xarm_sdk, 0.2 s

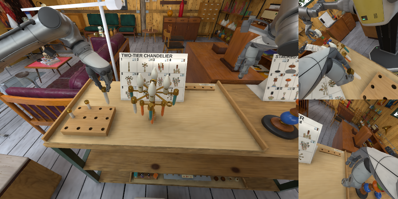R 562 -340 1113, 0 0 -100, 91 -42 0, 46, tips 13 19 134, 25 82 135, 7 82 135, -11 44 71. L 521 212 1042, -1 0 -100, 32 95 0, 8, tips 16 -33 134, 17 -66 135, 7 -48 68, -11 -45 61. Base. Camera 138 4 1333, 74 3 -67, 4 -100 0
right.set_servo_cartesian([562.3, -339.6, 1112.8, -179.8, -0.1, 64.9])
right.set_gripper_position(380)
right.move_thumb(13.4, 19.4, 134.3)
right.move_index(25.4, 82.1, 135.2)
right.move_middle(6.9, 81.8, 135.0)
right.move_ring(-10.9, 43.7, 71.0)
left.set_servo_cartesian([521.2, 212.5, 1041.7, 179.9, -0.4, 161.6])
left.set_gripper_position(65)
left.move_thumb(15.7, -33.0, 133.8)
left.move_index(17.1, -66.2, 135.4)
left.move_middle(7.2, -48.0, 68.2)
left.move_ring(-10.7, -45.3, 61.2)
base.move(0.0, 0.0, 0.0)

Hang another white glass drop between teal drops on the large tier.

right.set_servo_cartesian([561.9, -339.8, 1112.8, -179.8, -0.2, 64.9])
right.move_thumb(13.9, 18.9, 134.6)
right.move_index(25.4, 82.2, 135.2)
right.move_ring(-10.9, 43.3, 70.4)
left.set_servo_cartesian([550.6, 174.7, 1070.9, 179.7, 0.0, 165.6])
left.set_gripper_position(0)
left.move_thumb(16.7, -46.9, 129.9)
left.move_index(18.9, -53.8, 131.3)
left.move_middle(7.2, -47.6, 68.5)
left.move_ring(-10.6, -45.7, 60.8)
